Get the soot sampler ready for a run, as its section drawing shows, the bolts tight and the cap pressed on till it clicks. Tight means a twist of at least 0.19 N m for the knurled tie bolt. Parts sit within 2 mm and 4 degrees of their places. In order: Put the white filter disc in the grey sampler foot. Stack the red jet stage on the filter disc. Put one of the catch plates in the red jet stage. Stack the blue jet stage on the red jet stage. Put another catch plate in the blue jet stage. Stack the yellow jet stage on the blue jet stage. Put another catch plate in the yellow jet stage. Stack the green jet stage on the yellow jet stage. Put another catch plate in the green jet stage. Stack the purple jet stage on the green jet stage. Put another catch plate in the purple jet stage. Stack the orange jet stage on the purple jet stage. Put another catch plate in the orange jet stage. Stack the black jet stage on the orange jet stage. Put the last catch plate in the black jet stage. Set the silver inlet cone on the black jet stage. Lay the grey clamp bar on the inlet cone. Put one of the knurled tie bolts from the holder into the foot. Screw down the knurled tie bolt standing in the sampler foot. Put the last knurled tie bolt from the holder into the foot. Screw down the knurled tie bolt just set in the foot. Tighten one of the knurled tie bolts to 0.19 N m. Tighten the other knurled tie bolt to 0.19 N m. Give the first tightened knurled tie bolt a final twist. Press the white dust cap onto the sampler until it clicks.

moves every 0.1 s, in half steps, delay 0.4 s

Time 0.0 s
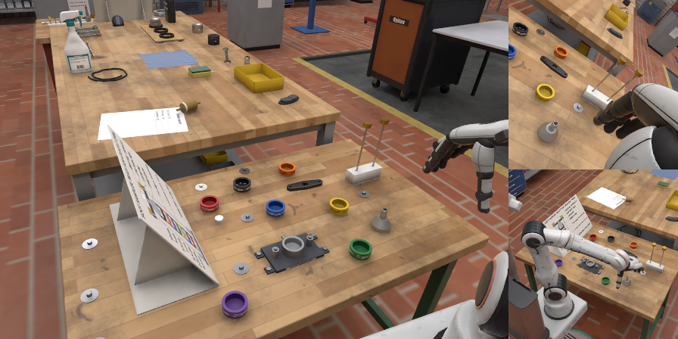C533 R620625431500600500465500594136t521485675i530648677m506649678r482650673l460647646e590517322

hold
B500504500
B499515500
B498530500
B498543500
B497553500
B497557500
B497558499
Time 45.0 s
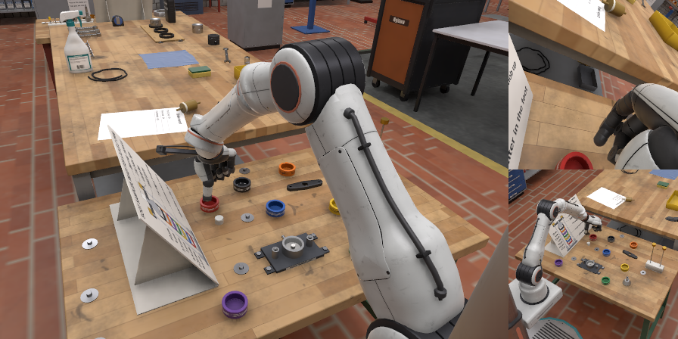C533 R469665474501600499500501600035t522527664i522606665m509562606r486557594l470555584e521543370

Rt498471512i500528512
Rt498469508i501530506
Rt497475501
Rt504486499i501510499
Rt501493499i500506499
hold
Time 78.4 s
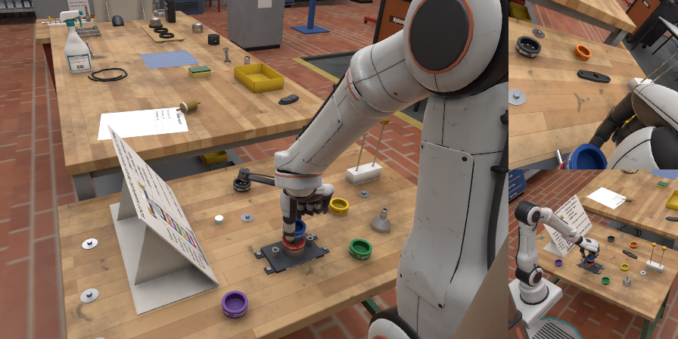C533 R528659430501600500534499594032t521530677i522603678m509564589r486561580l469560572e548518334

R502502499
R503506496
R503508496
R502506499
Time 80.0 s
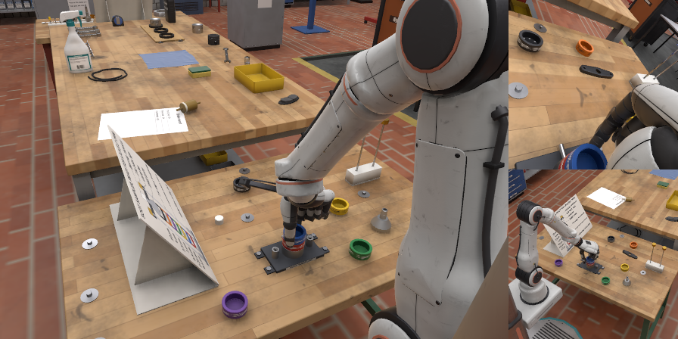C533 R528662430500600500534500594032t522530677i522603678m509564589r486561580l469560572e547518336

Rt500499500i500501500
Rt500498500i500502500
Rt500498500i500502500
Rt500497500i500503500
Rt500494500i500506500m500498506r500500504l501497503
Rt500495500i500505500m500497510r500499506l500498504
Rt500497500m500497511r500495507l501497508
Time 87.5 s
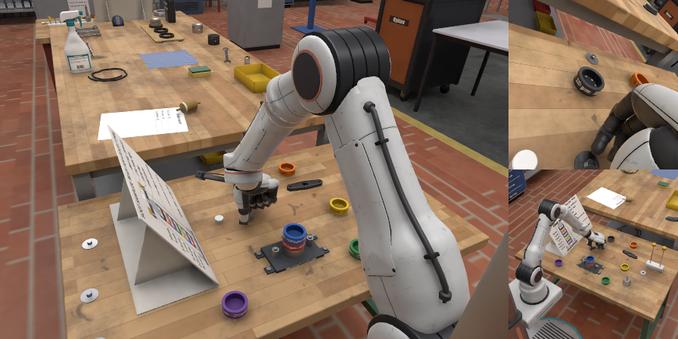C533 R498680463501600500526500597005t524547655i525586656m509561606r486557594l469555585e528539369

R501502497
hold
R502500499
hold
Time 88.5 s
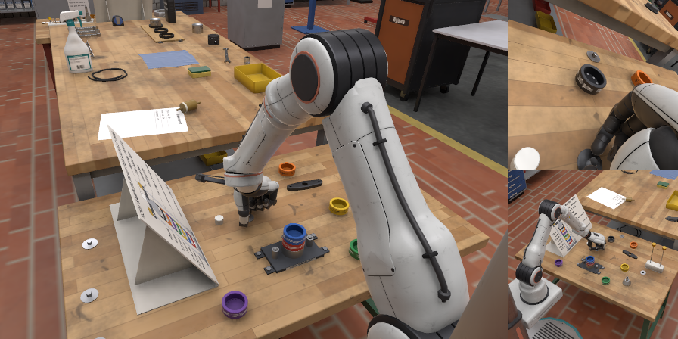C533 R498681463501600500526500597005t524547655i525586656m509561606r486557594l469555585e528540370

Rt501501498i501497498m500500496r500501496l501501497
Rm500499495r500500496l501501496
Rt500503499i500497499m500500495r500500496
Rm500500495r500500496l501501496
Rm500500495r500500496
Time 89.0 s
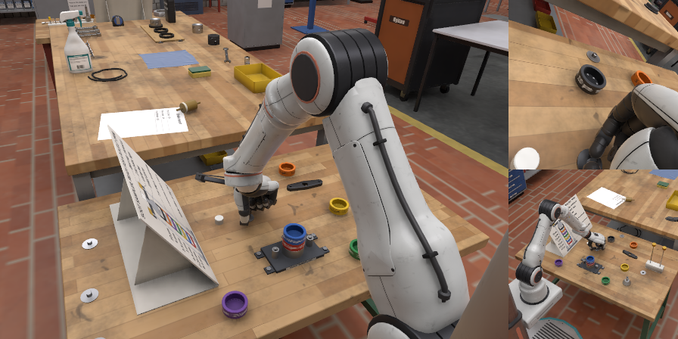C533 R498681463501600500526500597000t524552654i526581657m509561605r486557594l469555585e528540370

Rm500500496r500501496l500501497
R502496499t500503499m500500496r500501496l500501497
R502494499i500497499m500501496r500501496l500501497
R502486499
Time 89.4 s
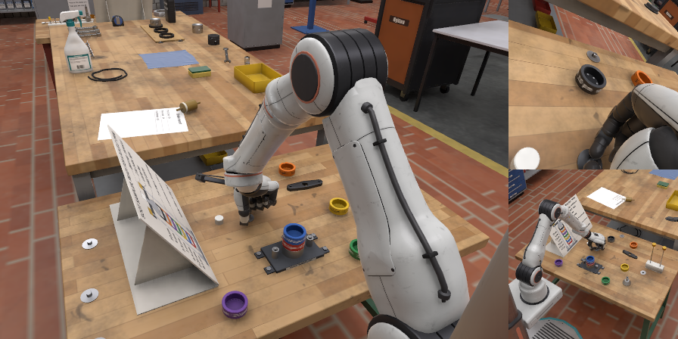C533 R498681463501600500526500597000t525552654i526580656m509561599r486557588l470557579e528540370

R502480499m500502498r499502498l500500498
R502468499i500498499
R503456496t500502500m500500502r499501501l500499501
R507444492m500499503r500500502l501499502
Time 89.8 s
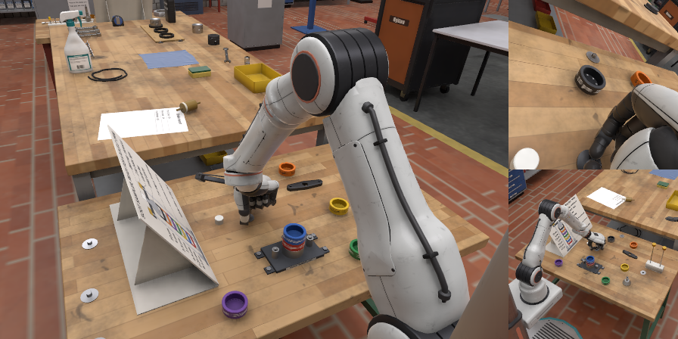C533 R498681463501600500526500597000t524553654i526580656m510562593r486558583l470558575e528540370

R515438482500502500500m499499504r500499503l501499503
R526442472498504501500
R536450462498506501500
R544460455500506500500t500502499i500497499
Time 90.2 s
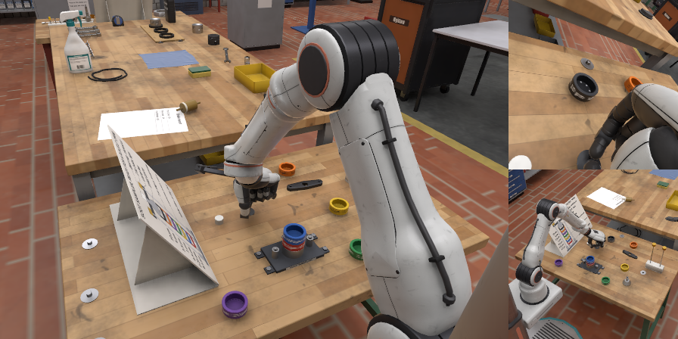C533 R499673463500600500526500597000t524553654i526580656m510563593r485560583l469558575e529537367

R546464452499506498500t500503499m500501499r500500499l500501499
R548470451497506499500i501496499m500501498r500501498
R550476450497506499500t501504498m500501497r500501497l500501498
R552482446i501496498
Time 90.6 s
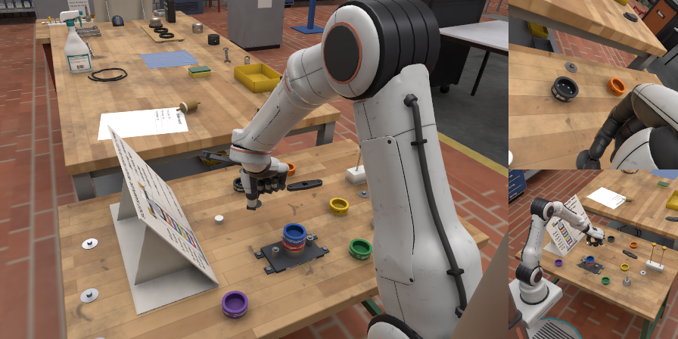C533 R504662457500600500529500596000t524553655i526580656m509562596r486559585l470557577e535529357

R550490445m500500498l501501498
R548498446497502499500r500501499
R546502447
R540508453
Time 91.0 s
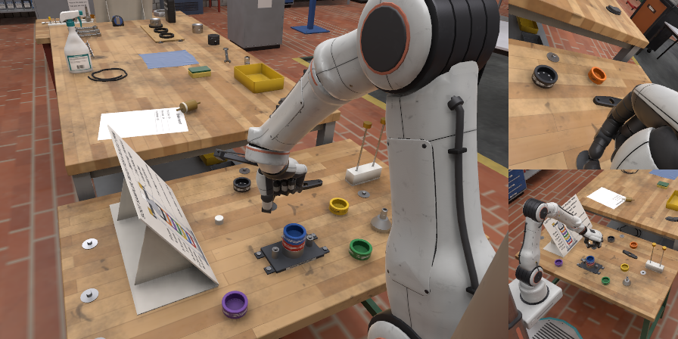C533 R515655446500600500533500595000t524553655i526579657m509563593r486560583l469558575e541522346

R532514462
R520516473500500500500t500504498
R512514484
R507508492t500503499i500497499m500500501r500499500l500499501
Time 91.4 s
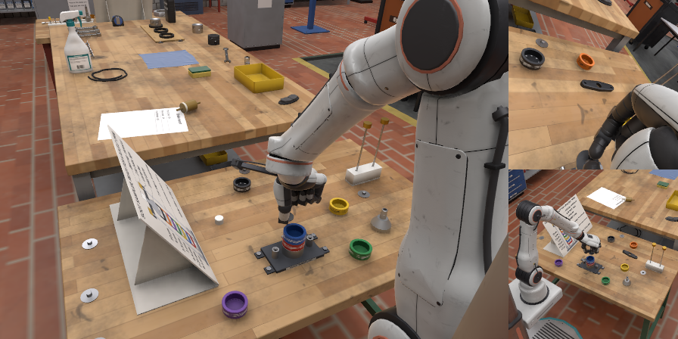C533 R525655434500600500533500594000t525553655i526579657m509563592r486560582l470559574e547518336

Rm500500502r500499502l500499502
Rm500500503l501499503
Rm500500503r500499502
Rm500500503r500499502
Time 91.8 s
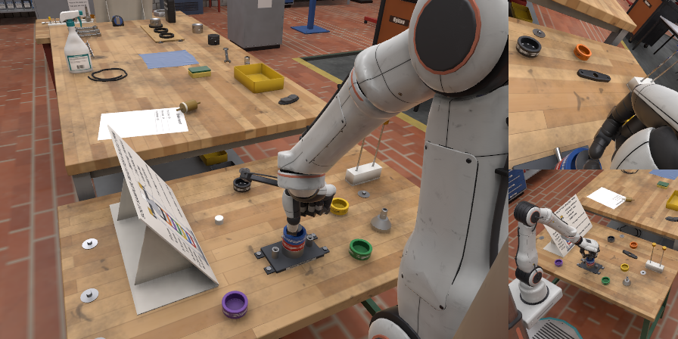C533 R528658430500600500533500594000t525553655i526579657m509563592r486560582l470559574e549518333

R502500499
R502504499
R500510500
R499510498
R501510497
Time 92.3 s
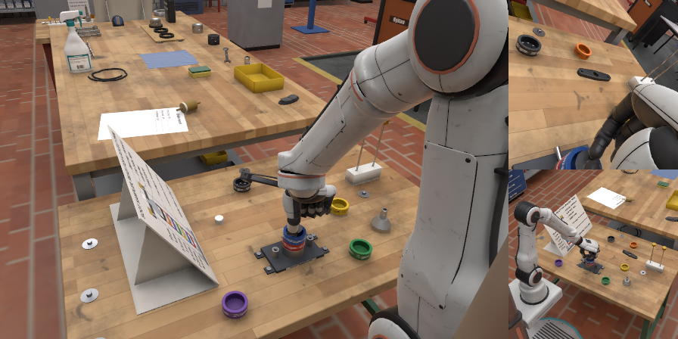C533 R528658429500600500534500594000t524553655i526579657m509563595r486559585l470558577e549518333

R502510499
R502508499
R502504499
R502502499
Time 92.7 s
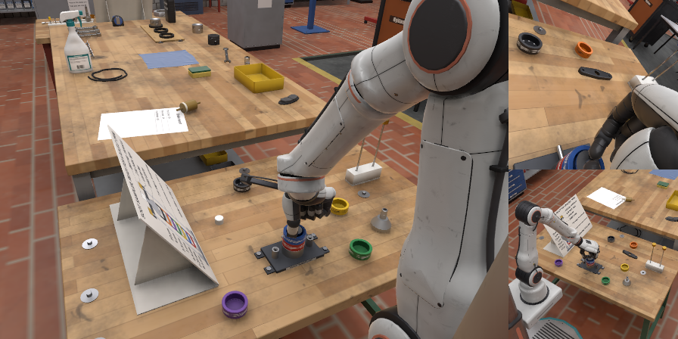C533 R528660429500600500533500594000t524553655i526579657m509562596r486558586l470558577e548518335

R502504499
hold
hold
hold
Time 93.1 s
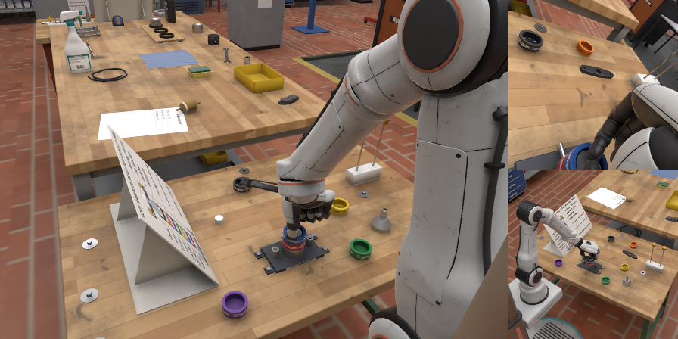C533 R528662429500600500533500594000t524553655i526579657m509562596r486558586l470558577e548518336

Rt500501499i500498499
Rt500501500i500499500
Rt500499500i500501500
Rt500498500i500502500
Rt500496500i500505500m500500502r500500502l500499502
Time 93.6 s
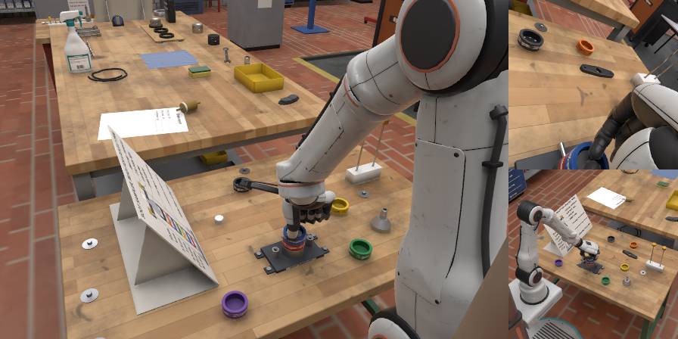C533 R528663429500600500534500594000t524553655i526579657m509562596r486558586l470558577e547519337

Rt500497500i499503499m500500503r500498504
Rm500500503r500499506l500499502
Ri499501500m500500503r500500503l500500502
Ri500501500m500500503r500500502l500500502
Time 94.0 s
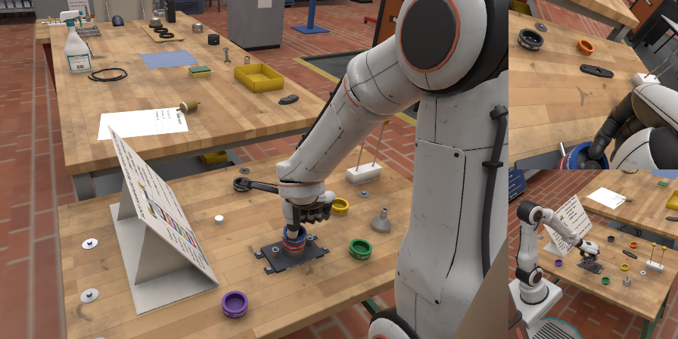C533 R528663429500600500534500594000t524553655i526580657m509563596r486558586l470558577e547519337

Rm500500503r500500501l500500502
Rm500500503l500500502
Rl501499502
hold
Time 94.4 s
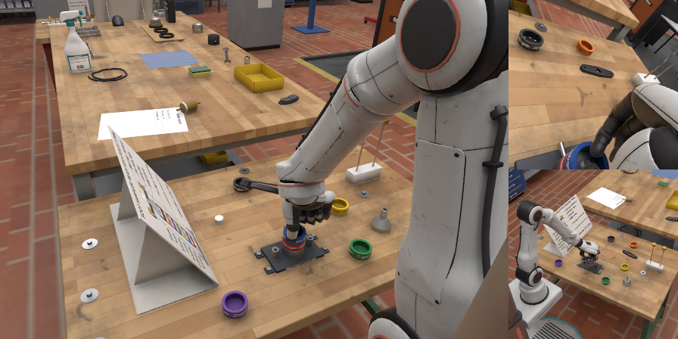C533 R528663429500600500534500594002t524550655i525583657m509562600r486557591l470557580e547519337

R500496500
R500486500i499501501
R500474500
R500464500i500499500m500500502r500500501l500500501
R500464500
R502472499r500500501
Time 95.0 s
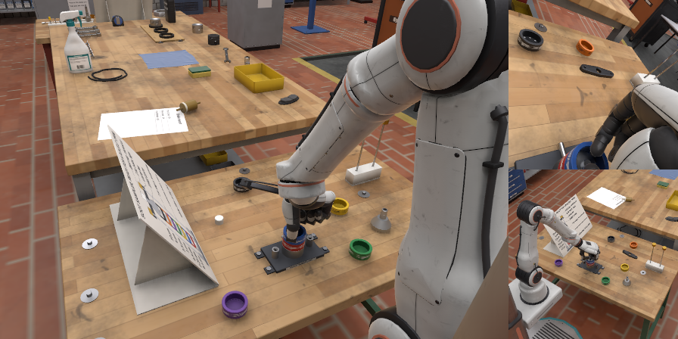C533 R528662429500600500534500594002t524549655i526584656m509562603r486557592l470556583e547519336

R502482499r500500501l500500501
hold
hold
hold
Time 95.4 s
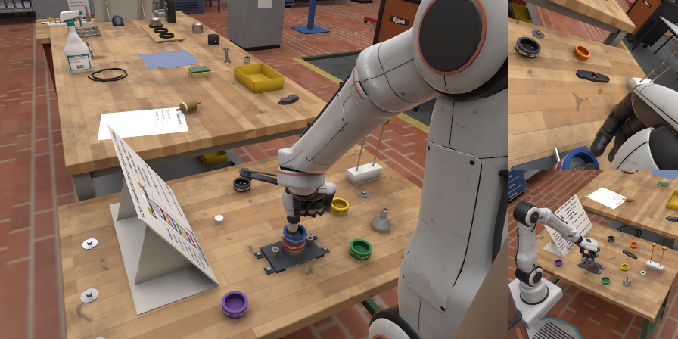C533 R528656429500600500534500594002t524549655i525584657m509562604r486557593l470556584e550517331

hold
hold
Rt500496506i499504505
Rt500480517i496526519
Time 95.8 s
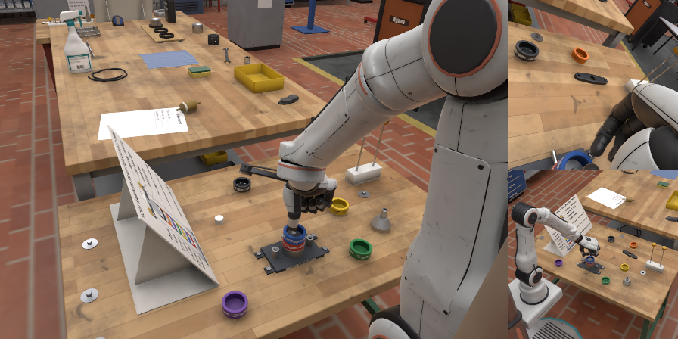C533 R528654429500600500534500594002t524549655i525584657m509562605r486557594l470555585e550517329

Rt500460522i494550521
Rt500447515i496552512
Rt500459505i501532501
Rt497474497i502516497
Rt497489497
Ri500505499
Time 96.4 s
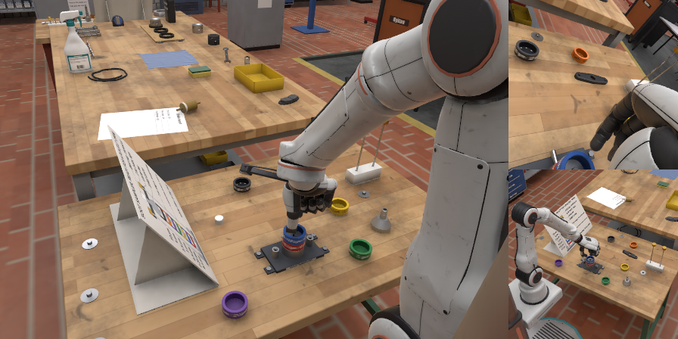C533 R528654429500600500534500594035t524530672i521611677m509562605r486557594l470556585e550517329

hold
hold
hold
hold
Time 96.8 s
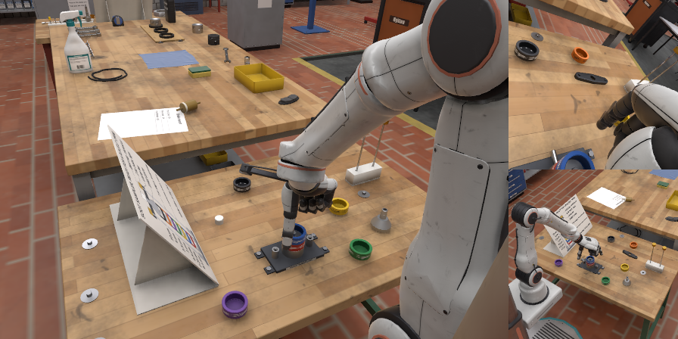C533 R528654429500600500534500594096t522486676i521647677m509562605r486557594l470555585e550517329

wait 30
Rt500509502i500497501
Rt500511502i500495502
Ri500496501
Rt500505500i500496501
Rt500503500i500497500
Rt500503500i500499499
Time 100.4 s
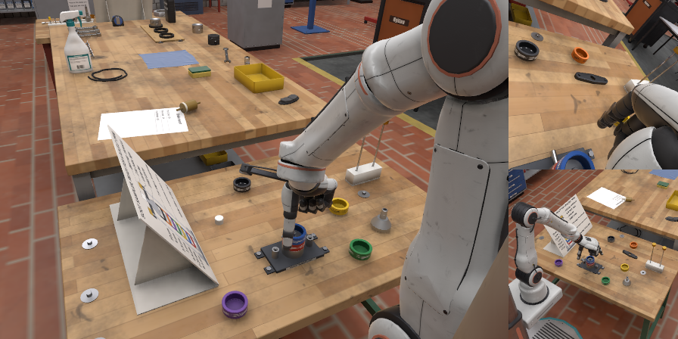C533 R528654429500600500534500594094t521489676i521647677m509562605r486557594l470556585e550517329

Rt500504500i500501499
Rt500504500i500504498
Rt500504500i500505498
Rt500504500i500506498
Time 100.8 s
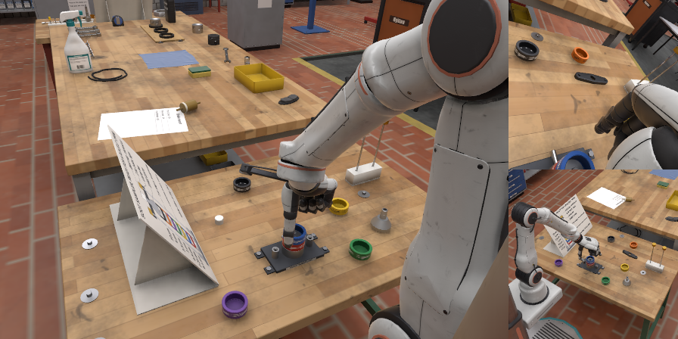C533 R528654429500600500534500594080t521497677i522636680m509562605r486557594l470556585e550517329

Rt500504500i500506498
Rt500504500i500506498
Rt500504500i500511498
Rt500504500
Rt500504500
Rt500503500
Rt500503500
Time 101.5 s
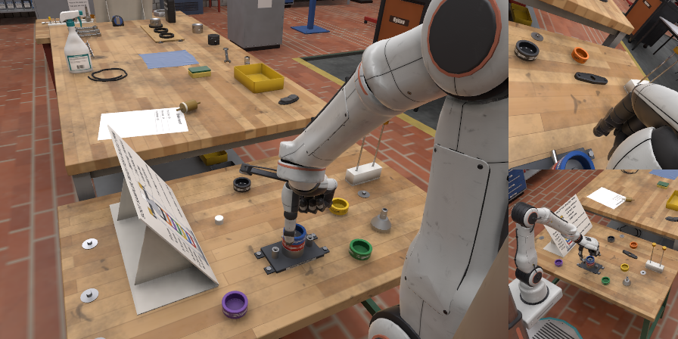C533 R528654429500600500534500594070t522505677i522632681m509562605r486557594l470556585e550517329

Rt500503500
hold
Rt500503500
hold
Rt500502500
Rt500502500
hold
Rt500502500
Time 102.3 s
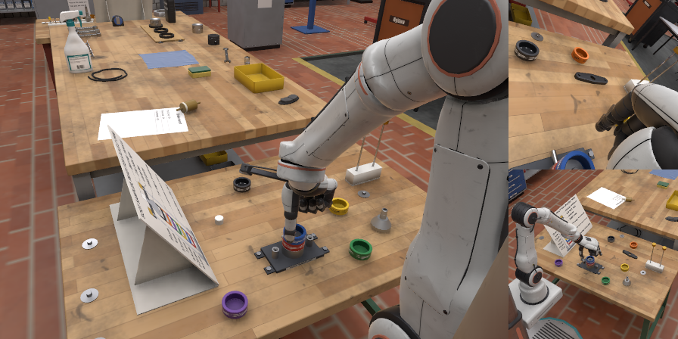C533 R528654429500600500534500594067t522513677i522641678m509562605r486557594l470556585e550517329

Rt499502500
hold
Rt500502500
Rt500502500
hold
Rt500502500
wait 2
Rt500501500
Rt500501500
hold
Rt500499500i500499500
Rt500504499i500494501m500500498r500500498l500500498
Rt500501500i500498500m500500501r499500500l501500500
Rt500501500i500502498
Rt500501500i500506497r500500501l500500501
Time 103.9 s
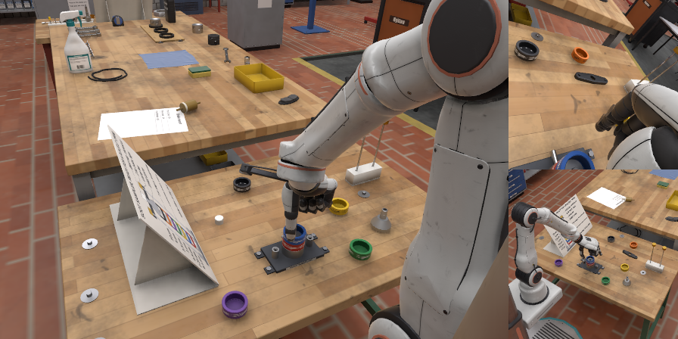C533 R528654429500600500534500594061t522519677i522641678m509562605r486557594l470556585e550517329

Rt500501500
Rt500502500
Rt500502500i500499499
Ri500495500
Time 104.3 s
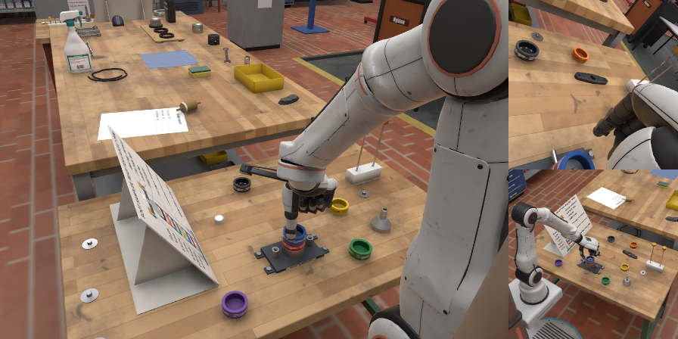C533 R528654429500600500534500594055t522520677i522632681m509562606r485557593l470555584e550517329

Ri499494500
Rt499501500i499494500
Ri500494500
Rt500501500i500495500
Rt500496500i500495500
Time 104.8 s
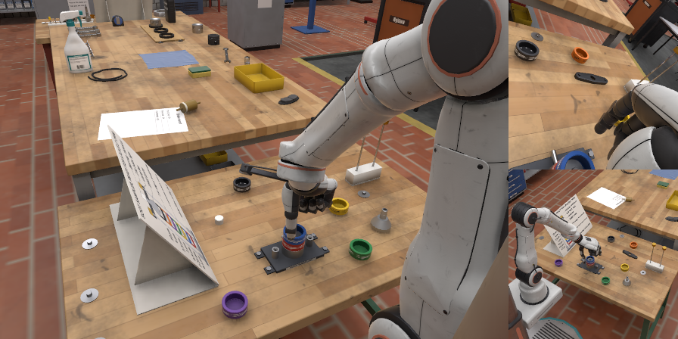C533 R528654429500600500534500594054t522523677i522635678m509562606r486557594l470555584e550517329

Rt500496500i500494500
Ri500494500
Ri500495500
Rt500499500i500495500
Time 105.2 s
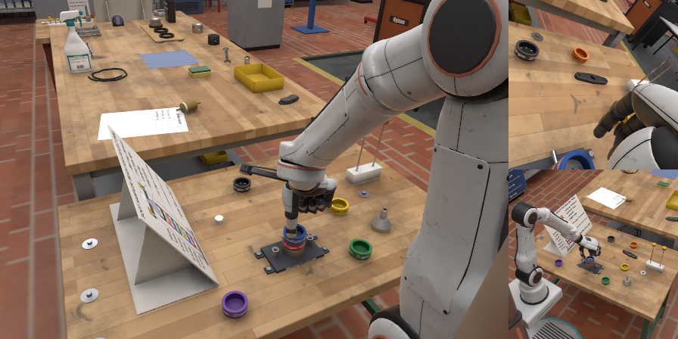C533 R528654429500600500534500594049t521523677i521626678m509562606r486557594l470555584e550517329

Ri500495500
Ri500495500
Ri500495500
Ri500495500
Ri500495500
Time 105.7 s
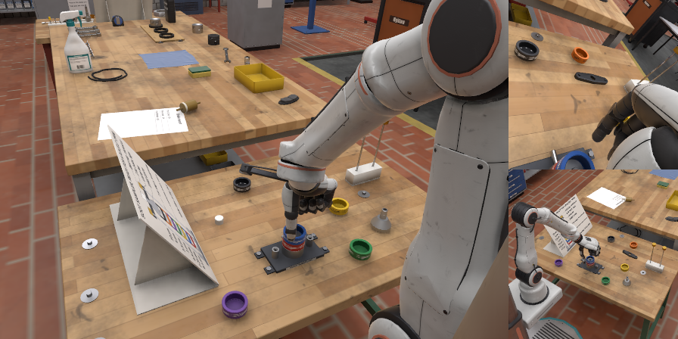C533 R528654429500600500534500594049t521520677i521619678m509562606r486557594l470555584e550517329

Ri500495500
Ri500495500
Ri500495500
Ri500495500
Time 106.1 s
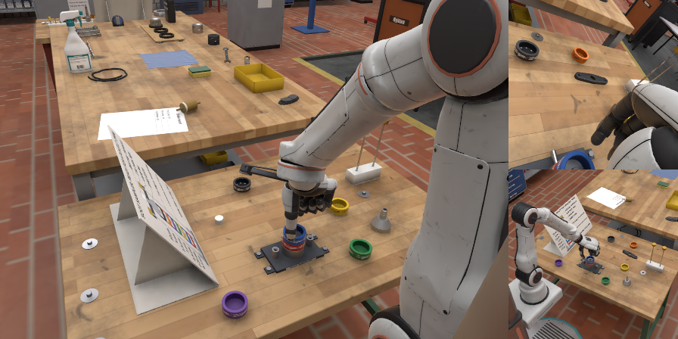C533 R528654429500600500534500594047t521519677i521612678m509562606r486557594l470555584e550517329

Ri500495500
Ri500495500
Ri500495500
Ri499495500
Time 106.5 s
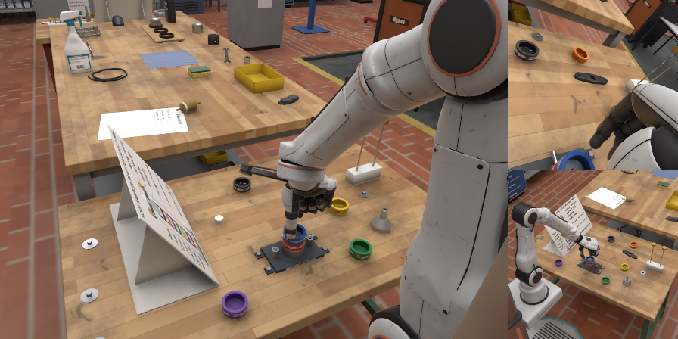C533 R528654429500600500534500594043t521519677i521606678m509562606r486557594l470555584e550517329

Ri499495500
Ri500495500
Ri500494500
Ri500494500
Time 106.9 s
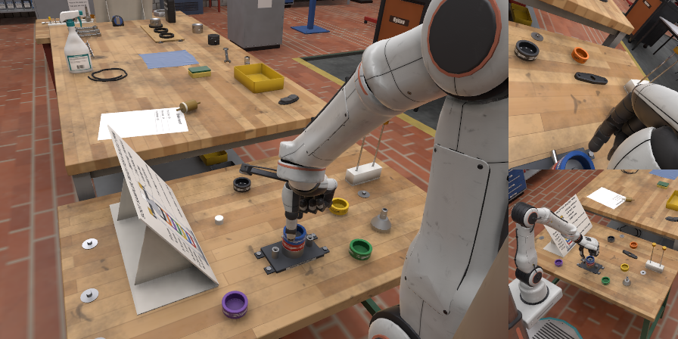C533 R528654429500600500534500594041t521519677i522601678m509562606r486557594l470555584e550517329

Ri500495500
Ri500494500
Ri501494500
Ri501494500
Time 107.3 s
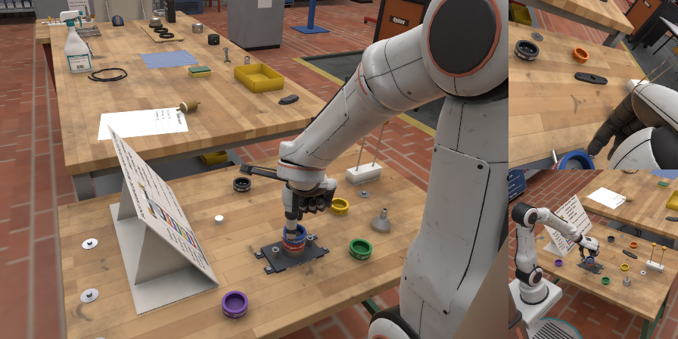C533 R528654429500600500534500594038t521519677i521595678m509562606r486557594l470555584e550517329

Ri501494500
Ri500494500
Ri500494500
Ri501494500
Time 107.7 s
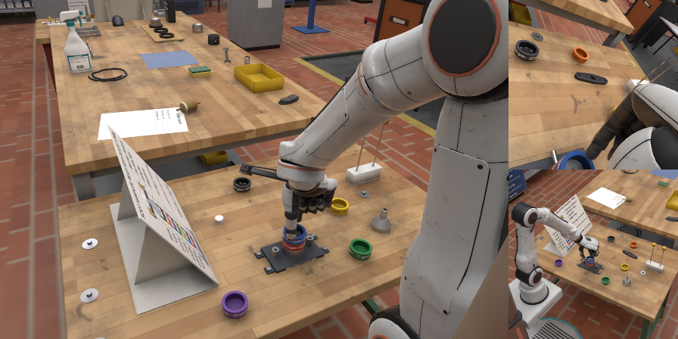C533 R528654429500600500534500594034t521519677i522588678m509562606r486557594l470555584e550517329

Ri501494500
Rt501507500i501497499
Rt501514499i501492497m500500497r500500498l501500498
Rt500509500i500498500m499500500r500500501l501500500
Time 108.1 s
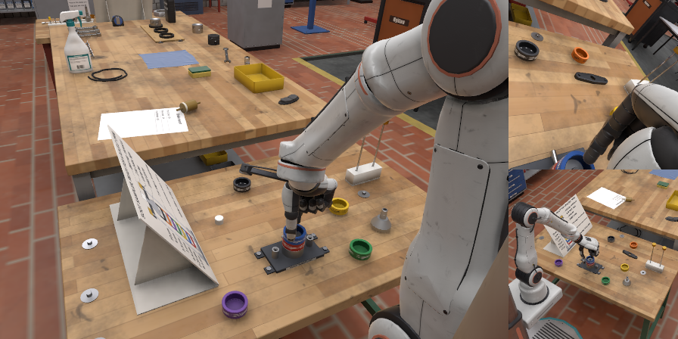C533 R528654429500600500534500594030t521519677i523580679m509562606r486557594l470555584e550517329

Rt500508500r500500501
R500502500t500506500l500500501
R498506501t500507500
R497508499t500507500
